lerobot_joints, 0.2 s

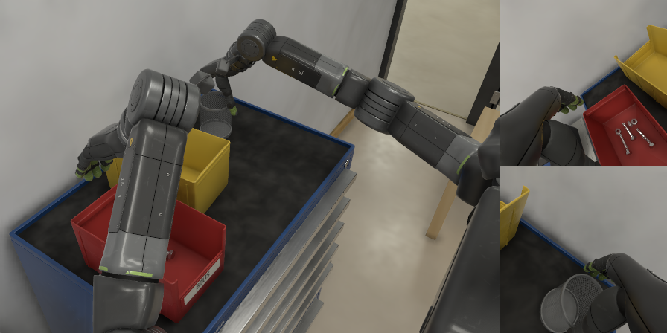R joints 85 31 -60 45 -119 68 -170, 705 -333 93, 0 0 -100, 100 0 0, 96, tips 15 -12 123, 21 106 124, 4 106 125, -13 107 122, -28 104 102. L joints 93 23 -55 87 56 -105 50, 552 103 244, 0 0 -100, -100 0 0, 96, tips 15 12 123, 21 -106 124, 4 -106 125, -13 -107 122, -28 -104 102. Torso joints 321. Camera 109 476 770, 38 -64 -66, -84 -54 4
{"right_j1.pos": 85.3, "right_j2.pos": 31.3, "right_j3.pos": -60.3, "right_j4.pos": 45.4, "right_j5.pos": -119.1, "right_j6.pos": 68.2, "right_j7.pos": -169.9, "right_grip.pos": 100, "right_thumb_x.pos": 14.9, "right_thumb_y.pos": -12.0, "right_thumb_z.pos": 123.1, "right_index_x.pos": 21.1, "right_index_y.pos": 105.7, "right_index_z.pos": 124.2, "right_middle_x.pos": 3.9, "right_middle_y.pos": 106.3, "right_middle_z.pos": 125.3, "right_ring_x.pos": -12.6, "right_ring_y.pos": 106.7, "right_ring_z.pos": 121.6, "right_little_x.pos": -28.2, "right_little_y.pos": 104.4, "right_little_z.pos": 102.2, "left_j1.pos": 93.2, "left_j2.pos": 22.6, "left_j3.pos": -54.9, "left_j4.pos": 87.5, "left_j5.pos": 55.7, "left_j6.pos": -105.4, "left_j7.pos": 49.8, "left_grip.pos": 100, "left_thumb_x.pos": 15.0, "left_thumb_y.pos": 12.0, "left_thumb_z.pos": 123.1, "left_index_x.pos": 21.1, "left_index_y.pos": -105.6, "left_index_z.pos": 124.2, "left_middle_x.pos": 4.0, "left_middle_y.pos": -106.2, "left_middle_z.pos": 125.3, "left_ring_x.pos": -12.6, "left_ring_y.pos": -106.9, "left_ring_z.pos": 121.5, "left_little_x.pos": -28.2, "left_little_y.pos": -104.3, "left_little_z.pos": 102.2, "t1.pos": 320.7}

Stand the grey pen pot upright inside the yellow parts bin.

{"right_j1.pos": 84.9, "right_j2.pos": 31.3, "right_j3.pos": -60.4, "right_j4.pos": 45.2, "right_j5.pos": -119.2, "right_j6.pos": 67.7, "right_j7.pos": -169.8, "right_grip.pos": 100, "right_thumb_x.pos": 14.9, "right_thumb_y.pos": -12.0, "right_thumb_z.pos": 123.1, "right_index_x.pos": 21.1, "right_index_y.pos": 105.6, "right_index_z.pos": 124.3, "right_middle_x.pos": 3.9, "right_middle_y.pos": 106.3, "right_middle_z.pos": 125.3, "right_ring_x.pos": -12.6, "right_ring_y.pos": 106.7, "right_ring_z.pos": 121.6, "right_little_x.pos": -28.2, "right_little_y.pos": 104.3, "right_little_z.pos": 102.2, "left_j1.pos": 93.2, "left_j2.pos": 22.6, "left_j3.pos": -54.9, "left_j4.pos": 87.5, "left_j5.pos": 55.7, "left_j6.pos": -105.4, "left_j7.pos": 49.8, "left_grip.pos": 100, "left_thumb_x.pos": 15.0, "left_thumb_y.pos": 12.0, "left_thumb_z.pos": 123.1, "left_index_x.pos": 21.1, "left_index_y.pos": -105.6, "left_index_z.pos": 124.2, "left_middle_x.pos": 4.0, "left_middle_y.pos": -106.2, "left_middle_z.pos": 125.3, "left_ring_x.pos": -12.6, "left_ring_y.pos": -106.9, "left_ring_z.pos": 121.5, "left_little_x.pos": -28.2, "left_little_y.pos": -104.3, "left_little_z.pos": 102.2, "t1.pos": 320.8}
